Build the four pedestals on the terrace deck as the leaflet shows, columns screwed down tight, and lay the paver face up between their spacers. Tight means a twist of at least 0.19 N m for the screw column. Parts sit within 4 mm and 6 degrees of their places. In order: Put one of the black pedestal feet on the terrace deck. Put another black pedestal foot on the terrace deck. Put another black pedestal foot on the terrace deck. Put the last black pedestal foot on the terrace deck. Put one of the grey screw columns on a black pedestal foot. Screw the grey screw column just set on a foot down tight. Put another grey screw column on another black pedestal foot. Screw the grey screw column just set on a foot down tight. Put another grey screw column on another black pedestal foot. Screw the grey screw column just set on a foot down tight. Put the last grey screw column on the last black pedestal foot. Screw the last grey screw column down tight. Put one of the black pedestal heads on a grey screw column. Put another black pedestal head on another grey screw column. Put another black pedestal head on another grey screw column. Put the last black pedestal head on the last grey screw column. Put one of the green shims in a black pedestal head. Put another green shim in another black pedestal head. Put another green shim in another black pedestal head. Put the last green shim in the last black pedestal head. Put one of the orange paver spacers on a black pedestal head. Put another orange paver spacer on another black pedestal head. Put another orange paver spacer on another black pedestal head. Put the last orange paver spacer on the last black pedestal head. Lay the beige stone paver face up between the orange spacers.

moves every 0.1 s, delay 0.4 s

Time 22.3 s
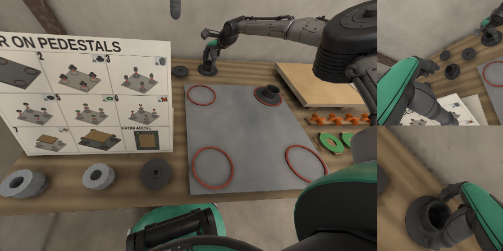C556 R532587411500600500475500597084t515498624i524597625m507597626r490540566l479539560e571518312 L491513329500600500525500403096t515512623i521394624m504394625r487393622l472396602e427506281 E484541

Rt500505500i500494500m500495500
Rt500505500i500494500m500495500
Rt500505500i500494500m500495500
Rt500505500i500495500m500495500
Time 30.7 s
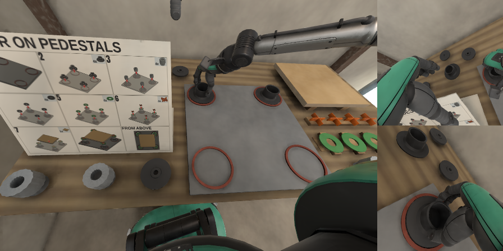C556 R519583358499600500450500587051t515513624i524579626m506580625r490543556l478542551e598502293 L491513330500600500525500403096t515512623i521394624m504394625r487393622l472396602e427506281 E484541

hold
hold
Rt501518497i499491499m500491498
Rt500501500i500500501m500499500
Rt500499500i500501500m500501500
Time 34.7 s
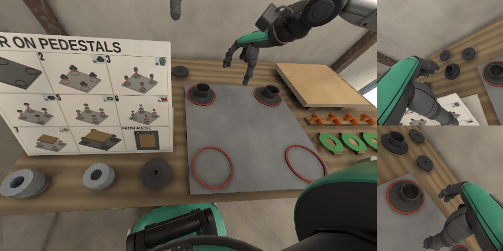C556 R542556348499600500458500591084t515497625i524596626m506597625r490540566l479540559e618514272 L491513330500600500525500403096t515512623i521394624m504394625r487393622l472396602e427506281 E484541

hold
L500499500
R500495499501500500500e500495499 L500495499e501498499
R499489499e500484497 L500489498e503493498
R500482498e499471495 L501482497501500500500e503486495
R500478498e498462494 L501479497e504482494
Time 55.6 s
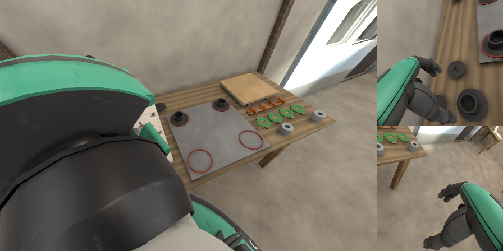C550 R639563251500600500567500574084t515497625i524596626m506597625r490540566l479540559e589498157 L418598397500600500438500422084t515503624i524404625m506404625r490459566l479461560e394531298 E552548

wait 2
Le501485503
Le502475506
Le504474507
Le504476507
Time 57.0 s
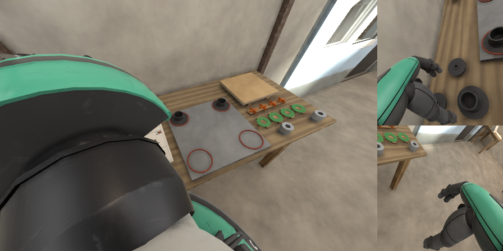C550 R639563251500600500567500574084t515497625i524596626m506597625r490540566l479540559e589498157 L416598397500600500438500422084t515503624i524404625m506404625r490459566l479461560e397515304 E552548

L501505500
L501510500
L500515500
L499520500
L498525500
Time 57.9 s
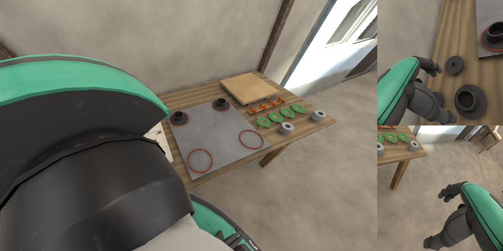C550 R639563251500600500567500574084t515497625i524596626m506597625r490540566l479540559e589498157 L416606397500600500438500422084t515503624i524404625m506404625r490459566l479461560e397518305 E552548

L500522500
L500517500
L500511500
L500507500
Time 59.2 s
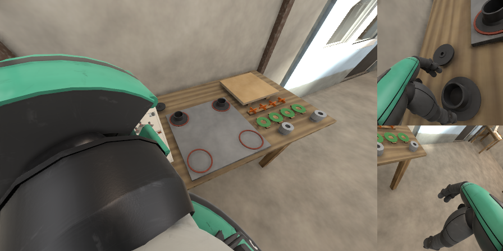C550 R639563251500600500567500574084t515497625i524596626m506597625r490540566l479540559e589498157 L416626397500600500438500422084t515503624i524404625m506404625r490459566l479461560e398532310 E552548

L499519498
L499518499
L500514500e502514500
Re500496501 L500510500
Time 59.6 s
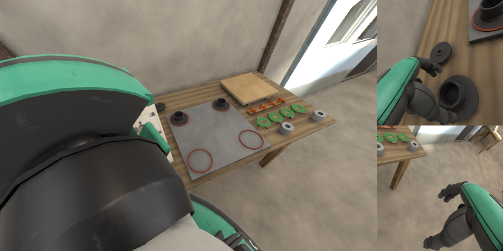C550 R639563251500600500567500574084t515497625i524596626m506597625r490540566l479540559e589498157 L416631397500600500438500422084t515503624i524404625m506404625r490459566l479461560e399535311 E552548

L499505500e501508498
L500501500
hold
hold
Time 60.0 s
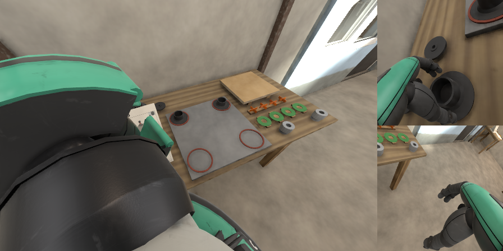C550 R638561251500600500567500574084t515497625i524596626m506597625r490540566l479540559e588498156 L416637396500600500438500422084t515503624i524404625m506404625r490459566l479461560e399540311 E552548

hold
Lt500498500i500503500m500502500
Lt500495500i500505500m500505500
Li500505500
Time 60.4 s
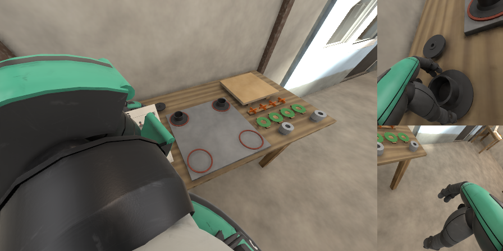C550 R639563251500600500567500574084t515497625i524596626m506597625r490540566l479540559e589498157 L416639396500600500438500422084t515503624i524404625m506404625r490459566l479461560e400544311 E552548

Lt500496500i500505500m500505500
Lt500496500i500505500m500505500
Lt500496500i500505500m500505500
Lt500496500i500505500m500505500
Lt500496500i500505500m500505500
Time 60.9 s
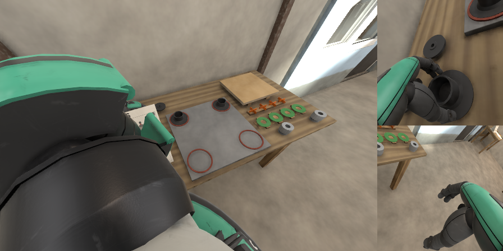C550 R639563251500600500567500574084t515497625i524596626m506597625r490540566l479540559e589498157 L416639396500600500438500422075t515499625i523409625m506408625r490459566l479461560e400543311 E552548

Lt500496500i500505500m500505500
Lt500496500i500505500m500505500
Lt500496500i500505500m500505500
Lt500496500i500505500m500505500
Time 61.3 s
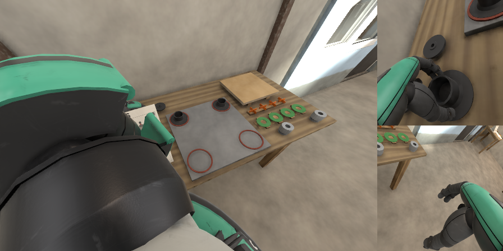C550 R639563251500600500567500574084t515497625i524596626m506597625r490540566l479540559e589498157 L416639396500600500438500422065t515494625i523415625m506414625r490459566l479461560e400543311 E552548

Lt500499500i500501500m500501500
Lt500487499i500505499m500505498r500500499l500500499
Lt501473496i499511498m500511497r500500497l501500497
Lt502465493i499515498m500515496
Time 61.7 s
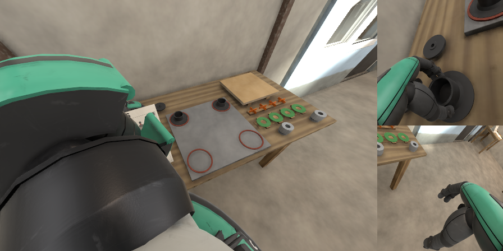C550 R639563251500600500567500574084t515497625i524596626m506597625r490540566l479540559e589498157 L416639396500600500438500422055t515491625i524421625m506420626r490459566l479461560e400543311 E552548

Li498515498m500515496r500500497l501499497
Lt503466492i498518497m500518495r500500497l501500497
L500497500
L500493500r500500497l500500498
L501487500
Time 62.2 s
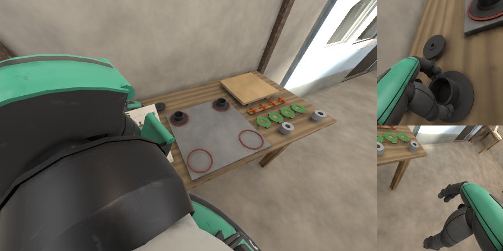C550 R639563251500600500567500574084t515497625i524596626m506597625r490540566l479540559e589498157 L416639396500600500438500422051t515488624i524422625m506421625r490459564l479461557e400543311 E552548

L501480500r500499497l500500498
L500473500
L499467500r500499498l500499498
L501462500
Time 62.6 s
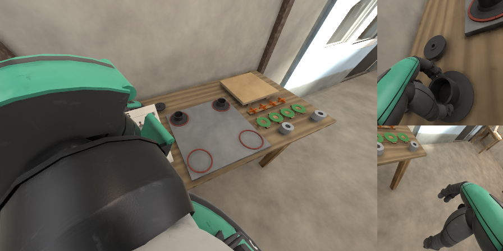C550 R639563251500600500567500574084t515497625i524596626m506597625r490540566l479540559e589498157 L416638396500600500438500422051t515488624i524422625m506421625r490460560l479461555e400543310 E552548

L505460500500501500500
L511463501500503500500r499499499l500499499
L518468502499505499500
L525474502499507499500
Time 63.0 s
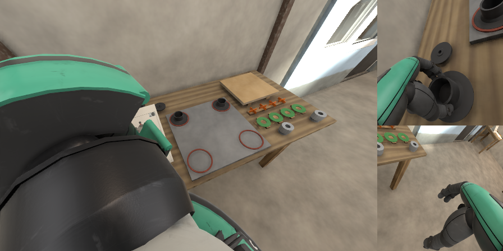C550 R639563251500600500567500574084t515497625i524596626m506597625r490540566l479540559e589498157 L416627396500600500438500422051t515488624i524422625m506421625r490459558l479460552e397535308 E552548

L530480502500509500500
L537485503500511500500
L542487503500512500500
L544488504500512500500
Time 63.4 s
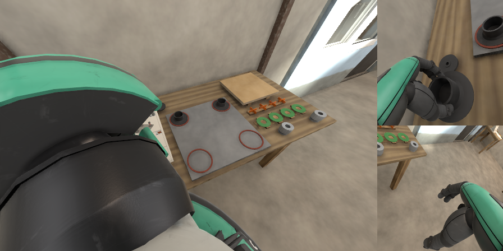C550 R639563251500600500567500574084t515497625i524596626m506597625r490540566l479540559e589498157 L420612397500600500435500424051t515488624i524422625m506421625r490458556l478459551e396527305 E552548

L544490504500512500500
L544491504499513499500
L544492504500513499500
L544492503500512499500
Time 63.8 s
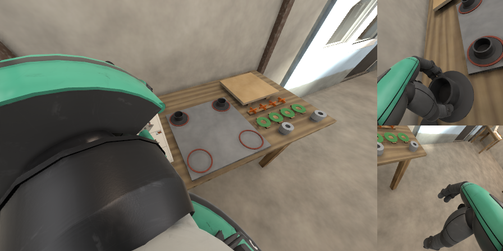C550 R639563251500600500567500574084t515497625i524596626m506597625r490540566l479540559e589498157 L435604398500600500424500435051t515488624i524422625m506421625r490458556l478459551e398524309 E552548

L544492502500512500500
L544491500500512500500
L544492497500511500500
L544495494500511500500
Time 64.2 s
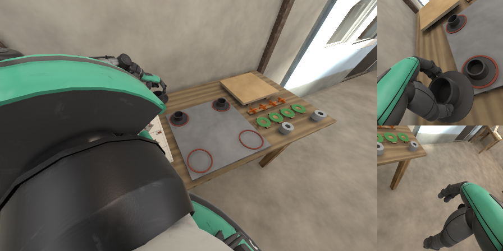C550 R639563251500600500567500574084t515497625i524596626m506597625r490540566l479540559e589498157 L454601399500600500413500450051t515488624i524422625m506421625r490458556l478459551e402525317 E552548

L543498491500510500500
L541502488500509499500
L541504486500509499500
L540506484501509500500
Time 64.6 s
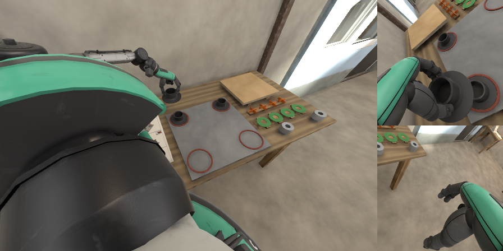C550 R639563251500600500567500574084t515497625i524596626m506597625r490540566l479540559e589498157 L473598399500600500406500466051t515488624i524422625m506421625r490458556l478459551e408526325 E552548

L539507481501508500500
L540506479500508500500
L540506479500508500500
L540507479500508499500
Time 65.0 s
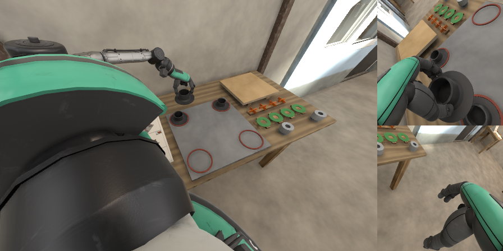C550 R639563251500600500567500574084t515497625i524596626m506597625r490540566l479540559e589498157 L491598394500600500402500480051t515488624i524422625m506421625r490458556l478459551e414528332 E552548

L539509478500507499500
L539508478500507500500
L538507478500508500500
L538507479500508500500t504466492r500499499
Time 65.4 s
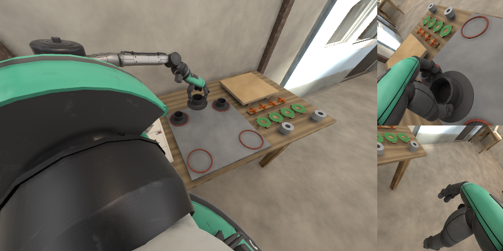C550 R639563251500600500567500574084t515497625i524596626m506597625r490540566l479540559e589498157 L508601386500600500400500492051t515487624i524422625m506421625r490458556l478459551e420530338 E552548

L539508479500508500500
L539508479500508499500
L539508479500507499500e531506511
L540507479501507500500
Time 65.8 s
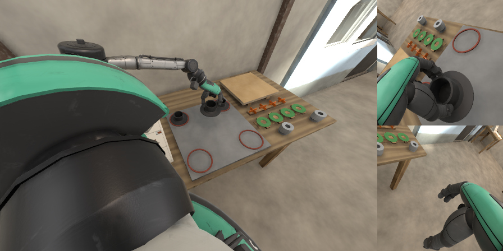C550 R639563251500600500567500574084t515497625i524596626m506597625r490540566l479540559e589498157 L525605376500600500400500504051t515487624i524422625m506421625r490458556l478459551e430533343 E552548

L540506478501508500500
L539508477500508500500
L539508478500508499500
L538508478500507499500
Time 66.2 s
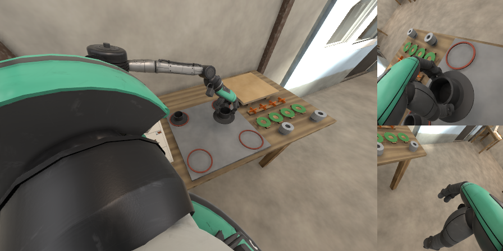C550 R639563251500600500567500574084t515497625i524596626m506597625r490540566l479540559e589498157 L542609367500600499401500515051t517488625i524422625m506421625r490457556l478459551e442537349 E552548

L537509478500507499500e537507501
L532515480500506500500
L526521484501505500500
L517526490t501466492m500517496
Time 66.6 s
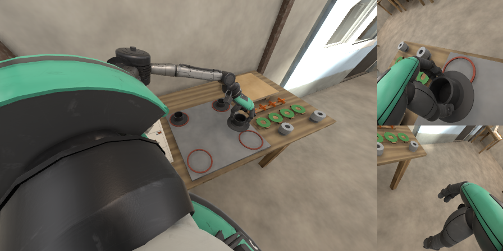C550 R639563251500600500567500574084t515497625i524596626m506597625r490540566l479540559e589498157 L559613358500600500404500527051t517488625i524422625m506421625r490457556l478459551e457541351 E552548

L510528495500501499500
L505525498
L503520498
L502514499
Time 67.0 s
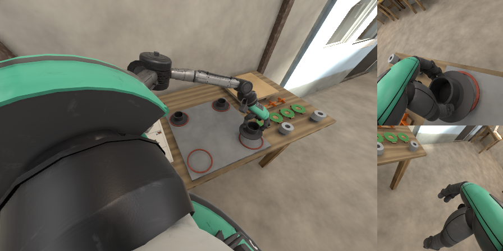C550 R639563251500600500567500574084t515497625i524596626m506597625r490540566l479540559e588498157 L572619349499600500407500536051t517488625i524422625m506421625r490457556l478459551e472545351 E552548

L501508500
L500503500
hold
hold
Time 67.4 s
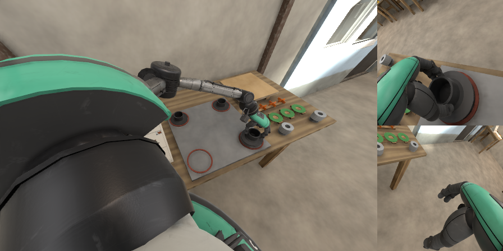C550 R639563251500600500567500574084t515497625i524596626m506597625r490540566l479540559e589498157 L576630347500600499407500537051t516488625i524422625m506421625r490457556l478459551e477551348 E552548

hold
hold
L501500500
L501501501
L501502502
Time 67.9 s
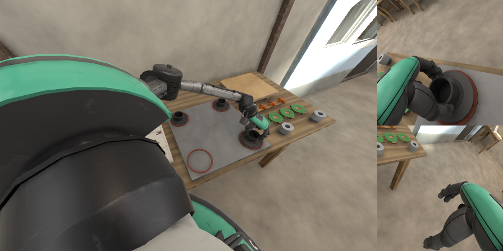C550 R639563251500600500567500574084t515497625i524596626m506597625r490540566l479540559e589498157 L576632348500600500407500536051t516488625i524422625m506421625r490457556l478459551e478552348 E552548

L501503502
L501505501
L500505501
L500504500
hold
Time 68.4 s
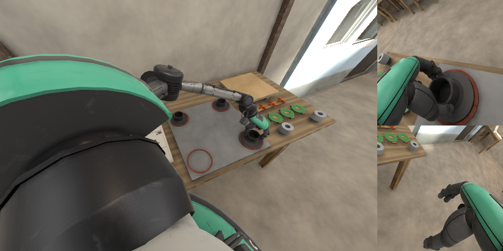C550 R639563251500600500567500574084t515497625i524596626m506597625r490540566l479540559e589498157 L576633348500600500407500536051t516488625i524422625m506421625r490457556l478459551e478553347 E552548

L500501500
hold
hold
Lt500482498i499509499m500509498
